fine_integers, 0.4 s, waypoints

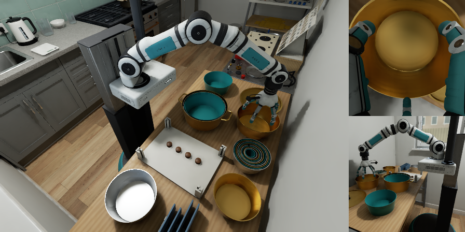R 654 325 122, 0 0 -100, 16 99 0, 154, tips 0 -85 146, 81 -26 146, 50 69 147, -50 69 146, -81 -26 147. Base. Camera 706 -472 835, -43 52 -74, 79 61 -3
65376,32535,12166,2465,31293,17,15365,0,-8486,14627,8064,-2589,14647,4990,6874,14690,-4958,6864,14620,-8068,-2604,14665,0,0,0

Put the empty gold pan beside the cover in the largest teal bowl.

65261,32566,7662,2473,31389,64,15300,0,-8436,14630,8041,-2565,14648,4979,6872,14697,-4908,6787,14624,-8066,-2577,14669,-8,-3,0
